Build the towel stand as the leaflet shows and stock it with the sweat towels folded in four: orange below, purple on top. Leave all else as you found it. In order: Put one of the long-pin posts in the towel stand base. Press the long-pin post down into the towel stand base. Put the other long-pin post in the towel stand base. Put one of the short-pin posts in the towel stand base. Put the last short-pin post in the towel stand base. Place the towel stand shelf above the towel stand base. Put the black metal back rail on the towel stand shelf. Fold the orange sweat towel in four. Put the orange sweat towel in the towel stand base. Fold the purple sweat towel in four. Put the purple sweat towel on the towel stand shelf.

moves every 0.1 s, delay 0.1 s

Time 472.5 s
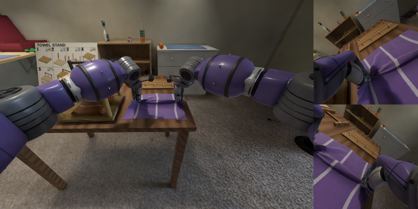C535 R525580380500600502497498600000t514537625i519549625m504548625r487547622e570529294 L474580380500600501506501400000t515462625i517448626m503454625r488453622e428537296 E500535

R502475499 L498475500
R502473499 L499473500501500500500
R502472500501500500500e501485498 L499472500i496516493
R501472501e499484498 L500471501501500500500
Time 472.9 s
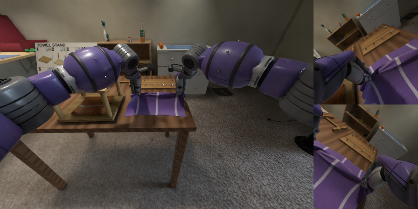C535 R526569380500600502497498600000t514537625i519549625m504548625r487547622e571525293 L473569380500600502506502400000t519460625i524449626m504455624r488453622e427532296 E500535

R501472502501500500500 L500471502501500501500
R500472504502500500500 L500472504502500501500e505483500
R499474506502500500500 L500475505502500500500
R500476507502500500500 L500477506502500500500
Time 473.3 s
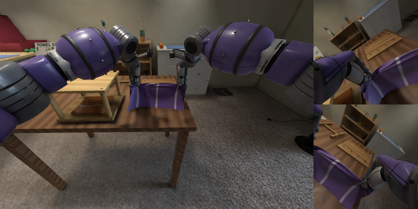C535 R526557381500600505497495600000t514537625i519549625m504548625r487547622e570518293 L473557381499600504506504400000t518460625i523448626m504455624r488453622e429526296 E500535

R500479508502500500500 L500479507503500500500
R500483508503500500500 L500483508503500500500
R499488506503500500500 L499488507502500500500
R500493505 L499492506
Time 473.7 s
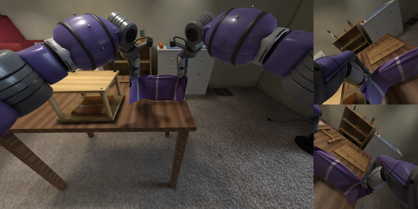C535 R526548384500600508497492600000t514537625i519549625m504548625r487547622e567515293 L473549384499600508506508400000t518460625i523448626m504455624r488453622e432521296 E500535

R500496504 L500495504501500501500
R500498502 L500498502
R500499501
L500500500
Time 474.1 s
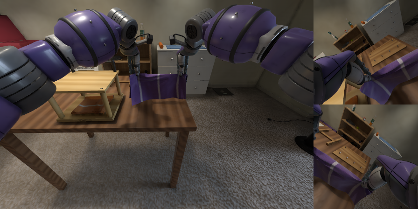C535 R526547385500600509497491600000t514537625i519549625m504548625r487547622e565515293 L473547386499600509506509401000t518460625i523448626m504455624r488453622e434520297 E500535

hold
hold
hold
hold
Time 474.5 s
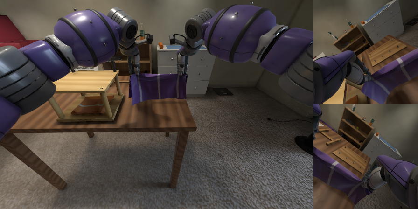C535 R526547385500600509497491600000t514537625i519549625m504548625r487547622e565515293 L473547386498600509506509401000t518460625i523448626m504455624r488453622e434520297 E500535

hold
hold
hold
hold
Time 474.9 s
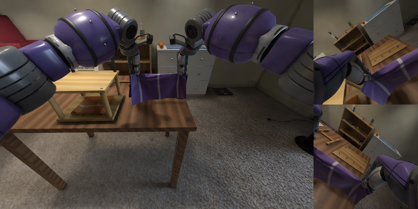C535 R526547385500600509497491600000t514537625i519549625m504548625r487547622e565515293 L473547386499600509506509401000t518460625i523448626m504455624r488453622e434520297 E500535

hold
hold
hold
hold
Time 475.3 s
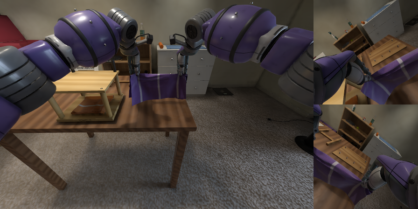C535 R526547385500600509497491600000t514537625i519549625m504548625r487547622e565515293 L473547386499600509506509401000t518460625i523448626m504455624r488453622e434520297 E500535

hold
R500500501 L500500501
R499499508501500500500 L498499508501500500500
R497498515502500500500 L496498515502500500500
R495499521503500500500 L495499522503500500500
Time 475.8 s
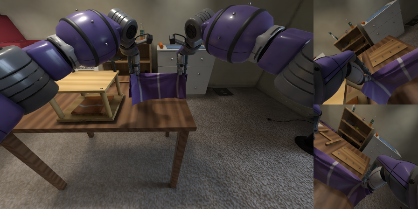C535 R525546388499600510497490599000t514537625i519549625m504548625r487547622e563515294 L472547388499600510506510401000t518460625i523448626m504455624r488453622e435520297 E500535

R495500524504500500500 L495500525505500500500
R496502523504500500500 L496502523
R497503519504500500500 L497504519504500500500
R498505510504500500500 L499505510
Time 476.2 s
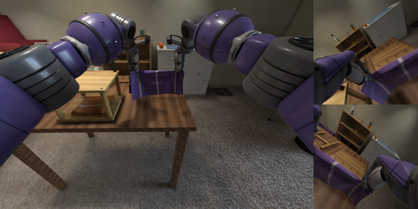C535 R524547397499599514497486599000t514537625i519549625m504548625r487547622e551517296 L471547397499599514506514401000t518460625i523448626m504455624r488453622e445520298 E500535

R499506500 L500508500503499501500
R501507490504501500500e538498496 L501508489504500501500
R501509481505500500500 L500508481505500500500
R501510475505500500500 L500508474505500500500
